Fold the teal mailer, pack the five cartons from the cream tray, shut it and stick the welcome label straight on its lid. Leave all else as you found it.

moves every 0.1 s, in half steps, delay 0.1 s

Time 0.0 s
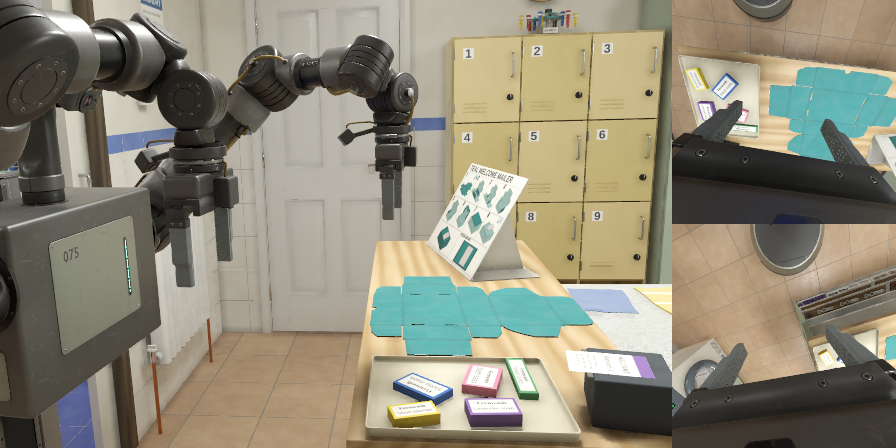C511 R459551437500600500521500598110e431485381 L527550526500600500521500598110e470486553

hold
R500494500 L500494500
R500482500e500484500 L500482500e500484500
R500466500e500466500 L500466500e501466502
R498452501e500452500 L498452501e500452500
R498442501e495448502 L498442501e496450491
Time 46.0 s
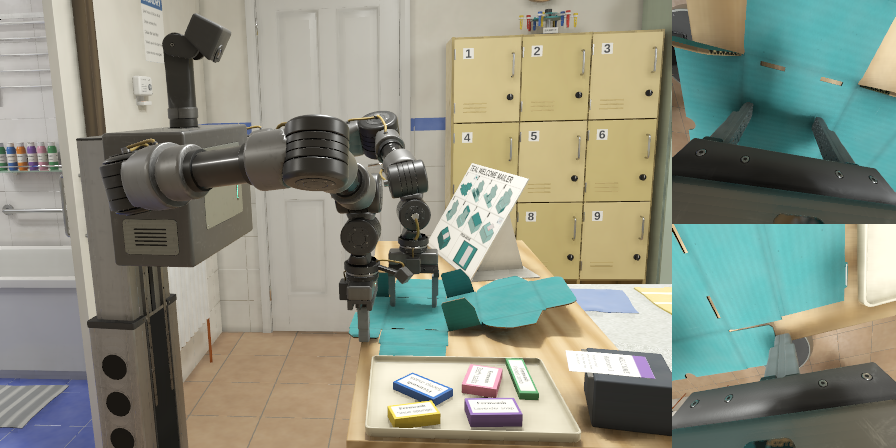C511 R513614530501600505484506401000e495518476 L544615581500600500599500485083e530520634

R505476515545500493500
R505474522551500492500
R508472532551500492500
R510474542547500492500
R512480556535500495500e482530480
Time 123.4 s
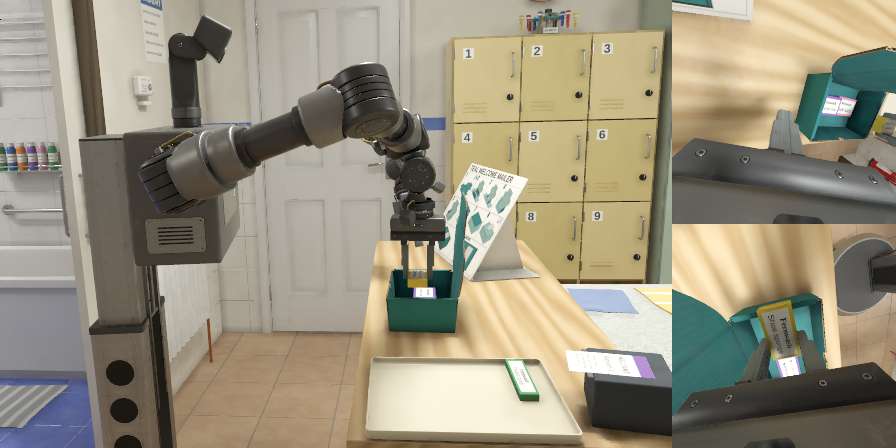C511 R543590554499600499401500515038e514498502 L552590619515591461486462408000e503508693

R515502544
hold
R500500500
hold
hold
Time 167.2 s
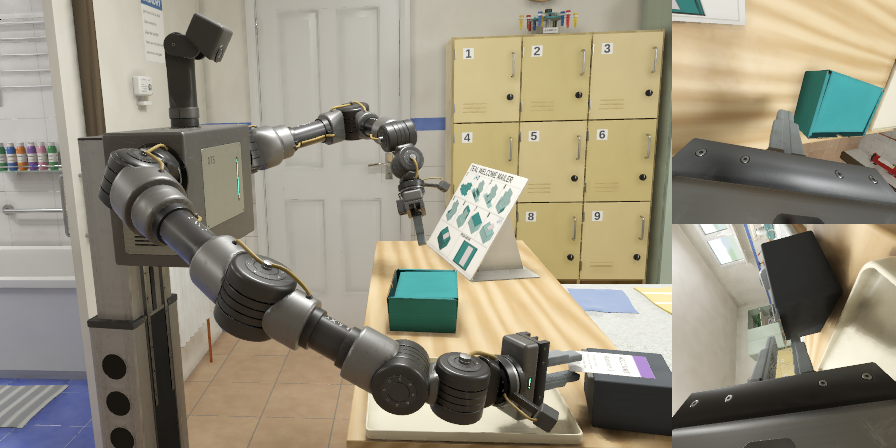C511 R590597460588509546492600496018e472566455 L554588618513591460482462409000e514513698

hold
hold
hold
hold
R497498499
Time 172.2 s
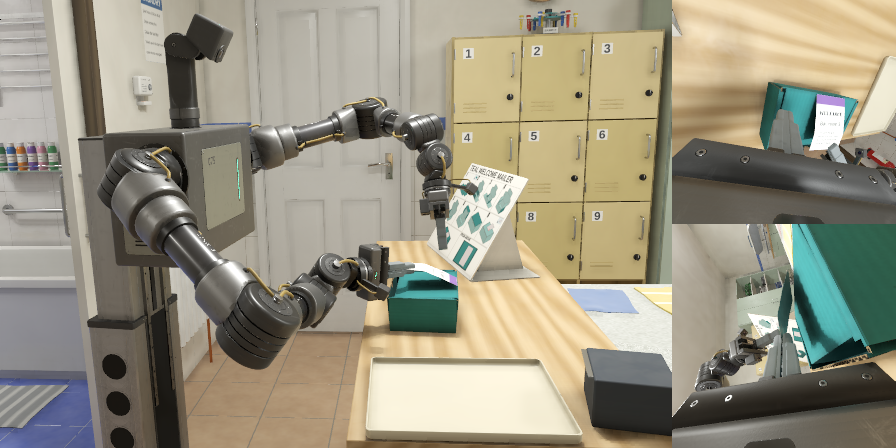C511 R541588566583509556492600495000e471580464 L564585593503592462484463409000e526510674

R494518501e495508504 L495504412501504508500
R496516500e495508502 L490510415501504508500
R497516497e493510503 L488516420501502508500
R497514499e495508502 L489520432501502506500
R498510501e497506503 L491524451500502504500
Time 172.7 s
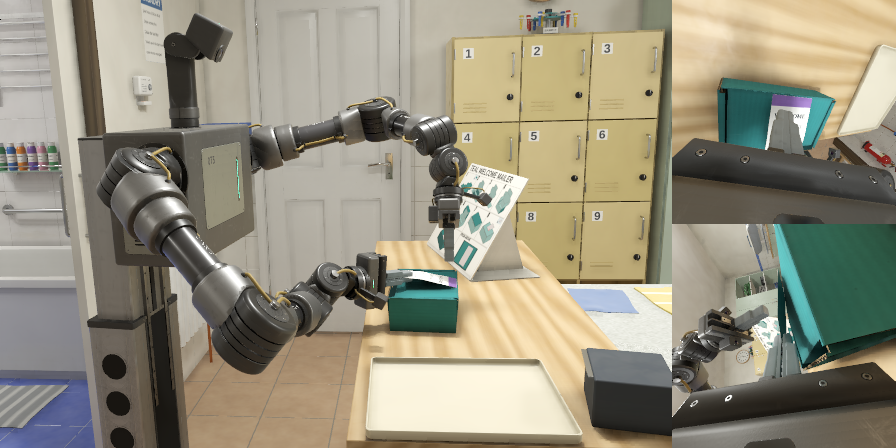C511 R540593566583509556492600495000e469582464 L563588571495593463484463408000e530510650

Re499504503 L496532471
R499502503 L498538486
L499538494
R500500500500500500514 L499530498
R500498500500500500512 L500518500
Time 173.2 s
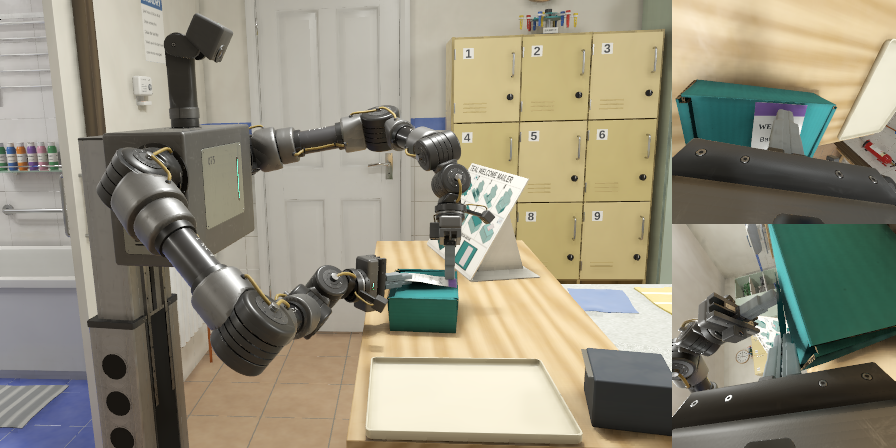C511 R540594566583509556492600495000e468583465 L562596565493593463484462409000e531516641

hold
hold
hold
hold
R497500499
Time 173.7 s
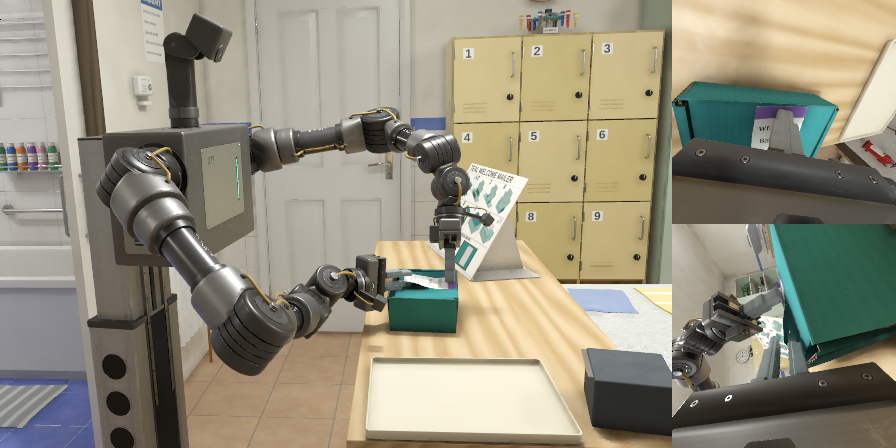C511 R539594566583509556492600495012e469583465 L562597565494593463484462409000e531517642

R484500490
R470498478
R462494473
R457490473
R460482474
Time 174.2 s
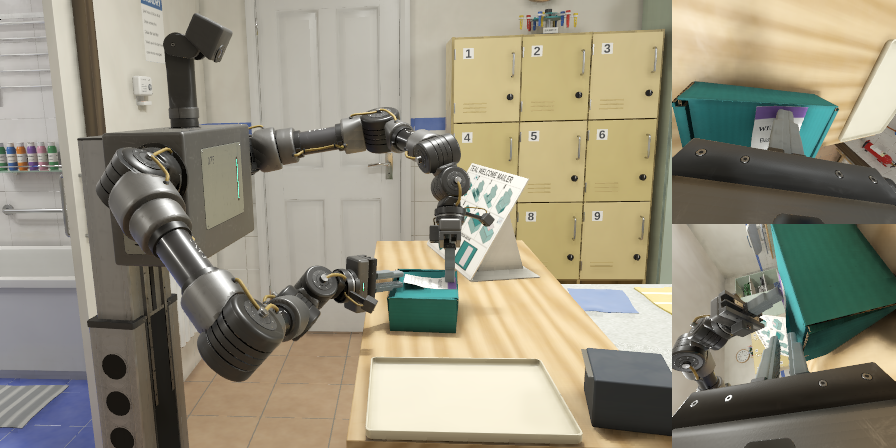C511 R532593561583509556492600495012e463584460 L562597565494593463484462409000e531517642

R463476475e477490473 L498504501
R464466479e482486475 L496494502
R469460481e486486478 L493484503
R481470487e492490486 L493484503
Re498494495
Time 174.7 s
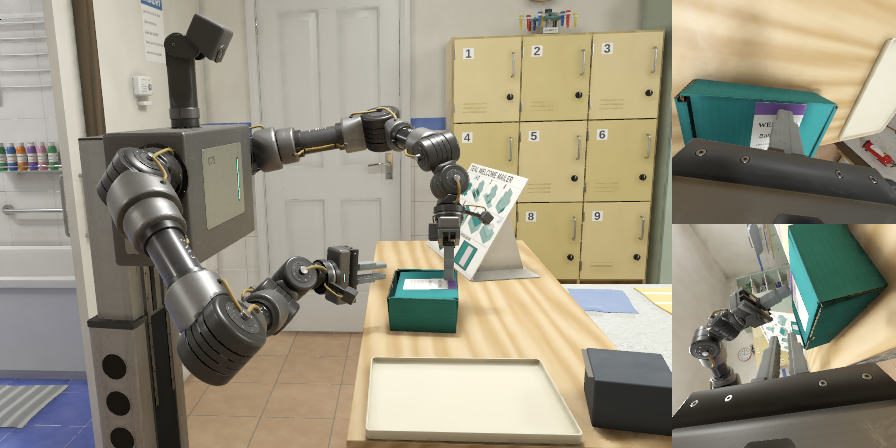C511 R524585556583509556492600495012e459582454 L561595566493593463484463409000e531516642

R498498501
hold
hold
R491490495 L486500502
R484480490 L473504503
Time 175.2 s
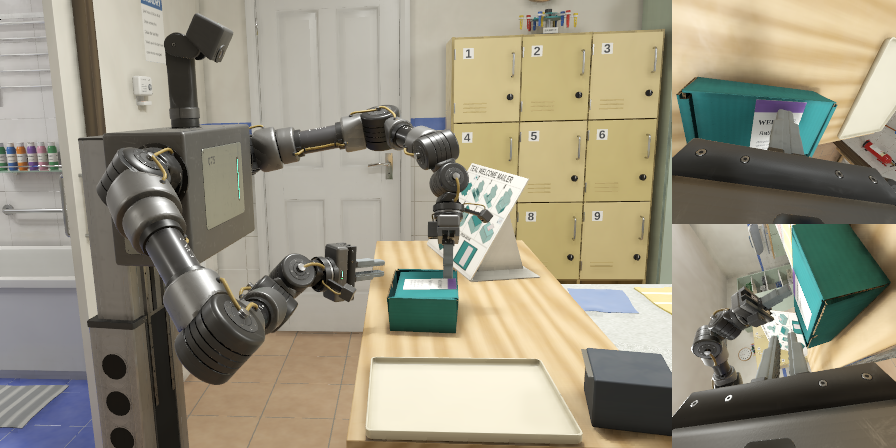C511 R524585556583509556492600495012e458581453 L561595566493593463484462409000e531515643

R485482491 L474508505
L486512502
L496514502
L498512501
L495494502
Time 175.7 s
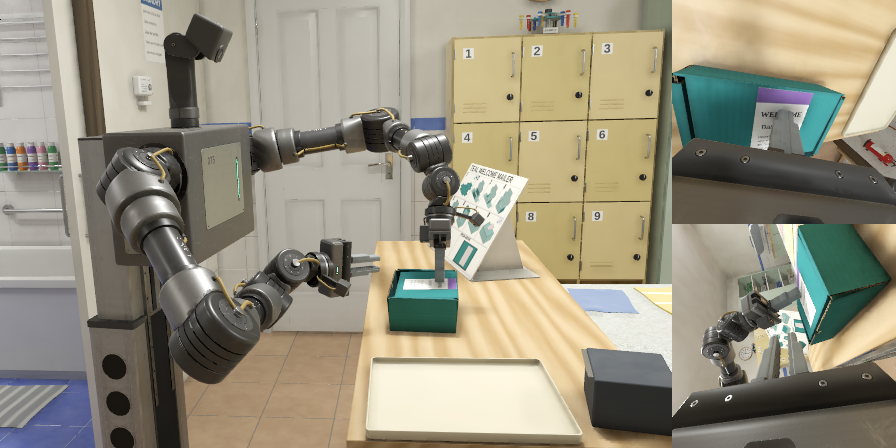C511 R522582555583509556492600495012e457580452 L556597566493593463484462409000e531517645

L487482506
L479482507
L473494508
L478508505
L487514501
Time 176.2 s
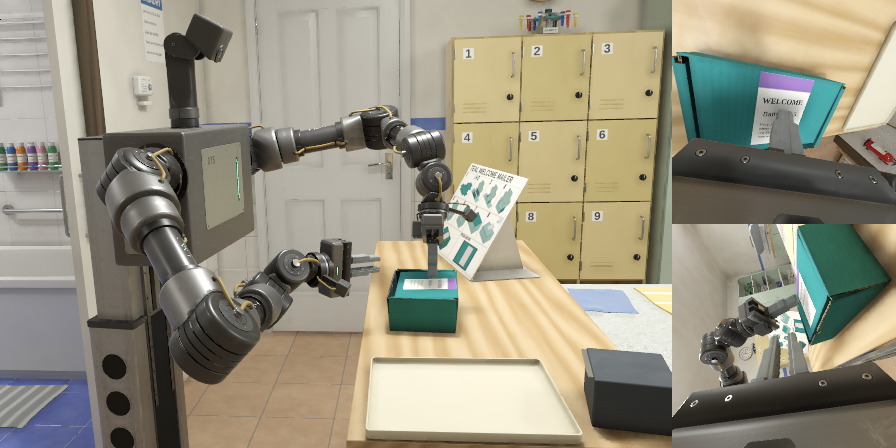C511 R522582555583509556492600495012e457580452 L552595568494593463484462409000e531515648

L496516500
L497512499
R500500500 L494496501
L486482502
L477484504
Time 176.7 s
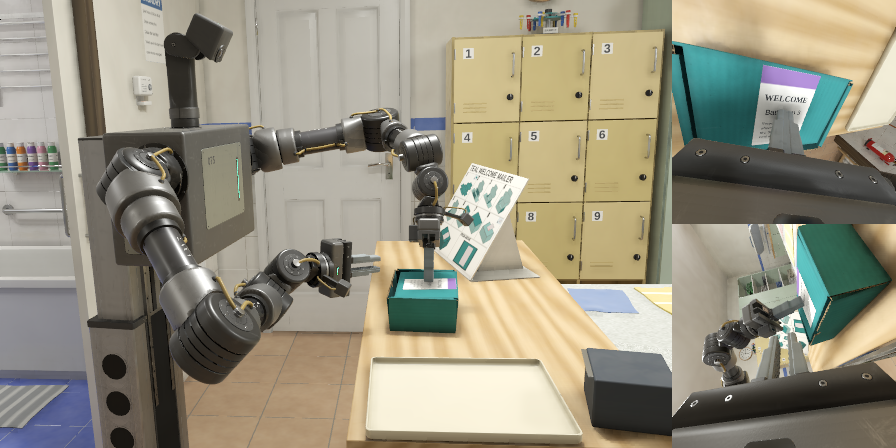C511 R522582555583509556492600495012e457580452 L550596568493593463484463409000e531517649

L473494503
L479508503
L490514502
L496516502
L498510501
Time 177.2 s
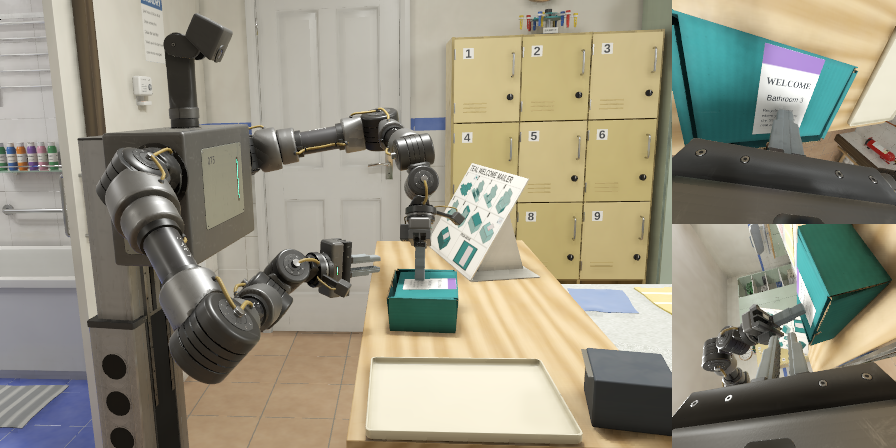C511 R522582555583509556492600495012e457580452 L546597569493593463484463409000e531517652

L495494502
L488484503
L479486503
L473496503
L478508505
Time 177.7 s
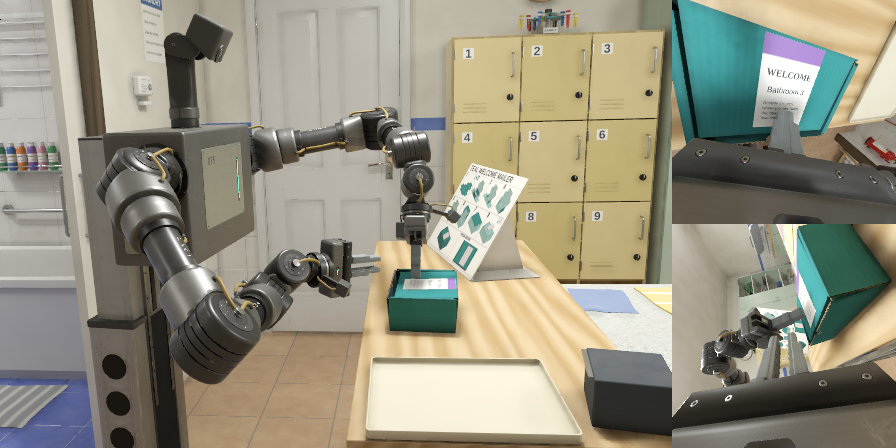C511 R522582555583509556492600495012e457580452 L543595569494593463484462409000e531516653

L488514503
L495514502
L497512499
L497508499e500500496
Le499494494
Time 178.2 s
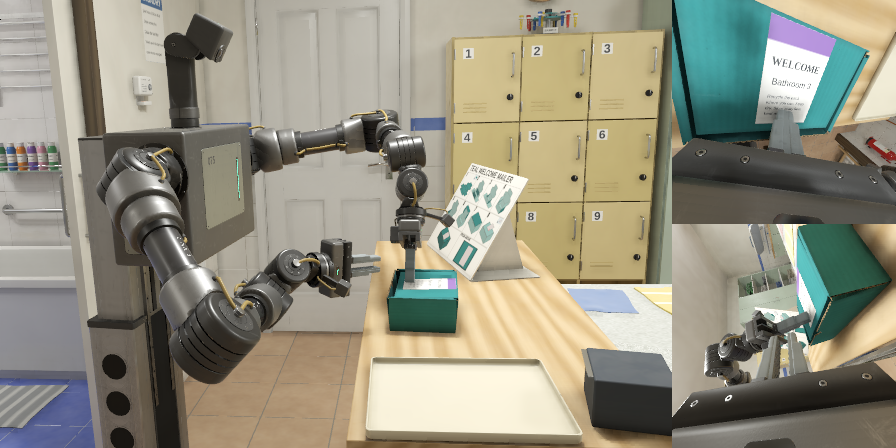C511 R522582555583509556492600495012e457580452 L540598570494593463484462409000e531518654

hold
hold
hold
R502490499499500503540 L496488506
R502478499495500504540 L497470512
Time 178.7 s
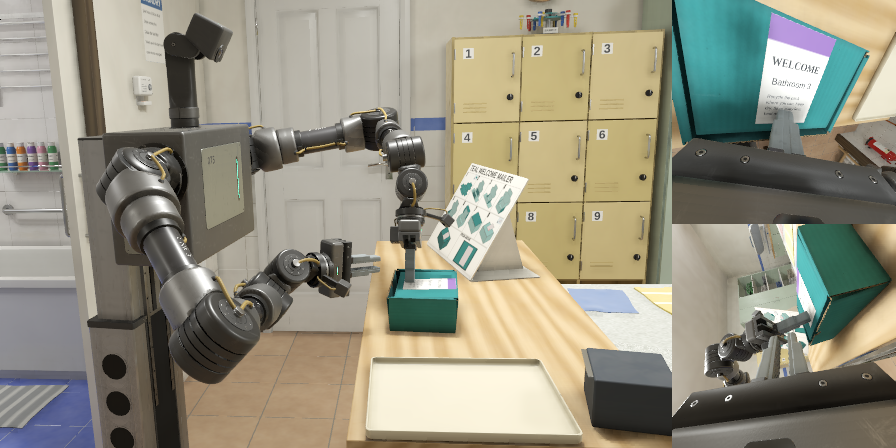C511 R522582555583509556492600495012e457580452 L540598570494593463484462409000e531517654

R500468500494500507540 L497454519
R498464501493500510539 L498448525500500500540
R499462503493500510500 L498448540500500500540
R501462502493500510500 L500454559500500500540
R501462502493500510500e551386490 L502458587500500500540
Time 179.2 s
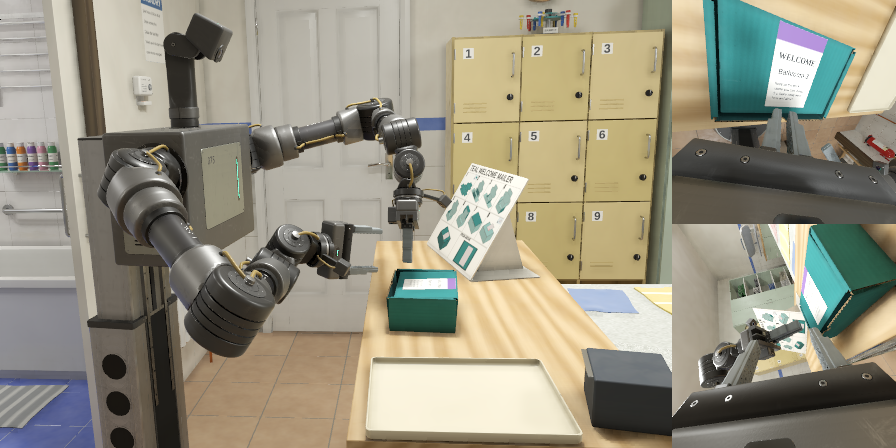C511 R522574554582518555486598490070e463569450 L540586577494593463484463409016e529510660

R499462503493500510500e550372495 L504460610501500502540
R497470503493500510500e541380499 L504462621501500502532
R498478501e523402503 L505462618
R499488498497500503500e515436504 L505466603
Re506470504 L507470583
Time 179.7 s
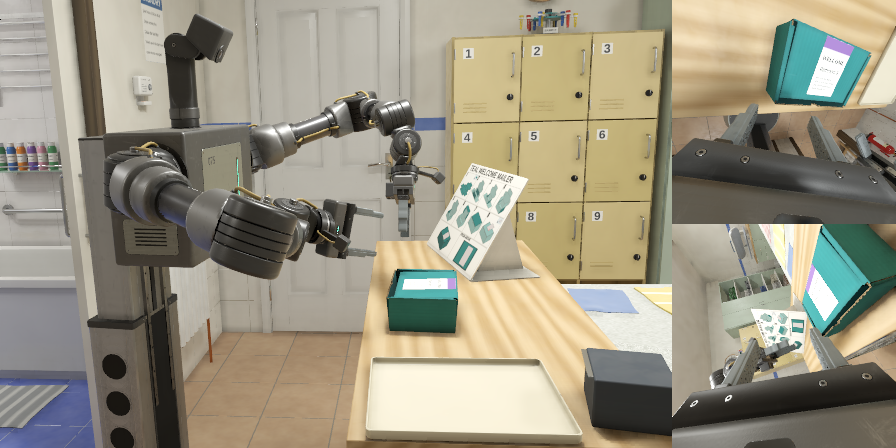C511 R522566555580525554479597486070e473543449 L541576604494593463484462409070e520505684

L504484549
hold
hold
hold
hold
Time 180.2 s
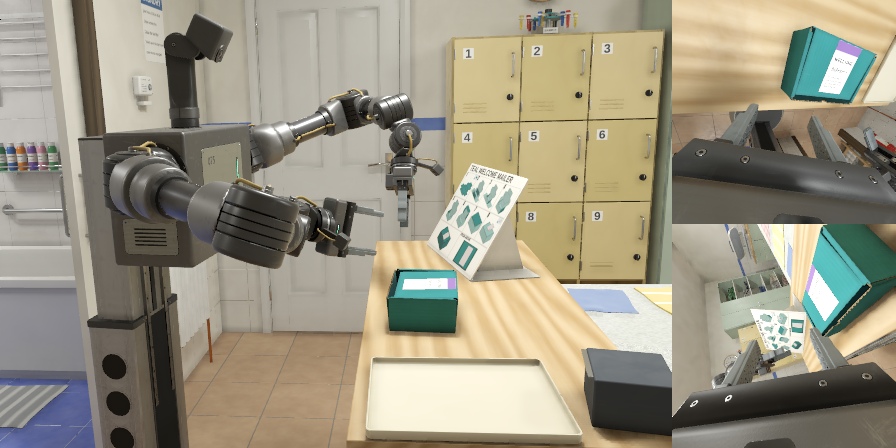C511 R522566555580526554479597485070e474539449 L541573613493593463484463409070e515504693

hold
hold
hold
R499500498 L500498500
hold
hold
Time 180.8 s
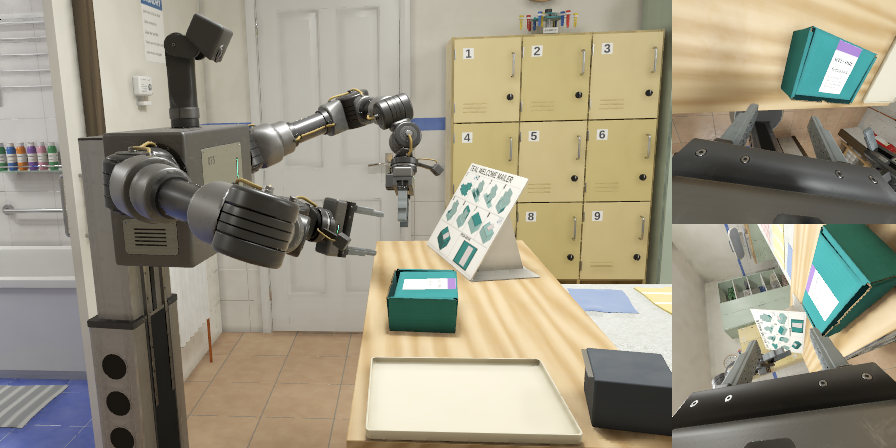C511 R522566555580526554479597485070e474539449 L541573613493593463484463409070e515504693

hold
hold
hold
hold
hold
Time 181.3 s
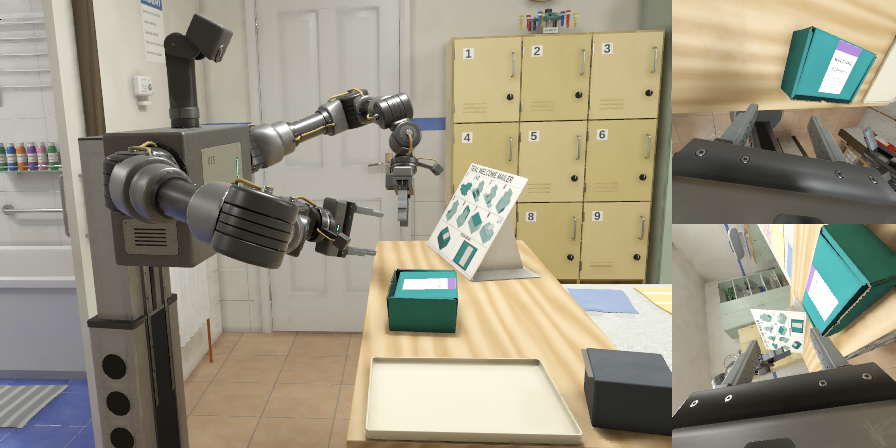C511 R522566555580526554479597485070e474539449 L541573613493593463484463409070e515504693

hold
hold
hold
hold
hold
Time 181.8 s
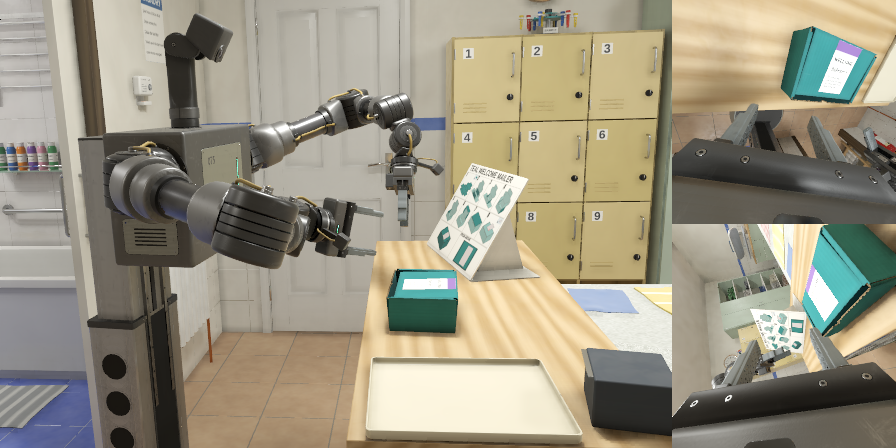C511 R522566554580526554479597485070e474539449 L541573613493593463484463409070e515504693

done
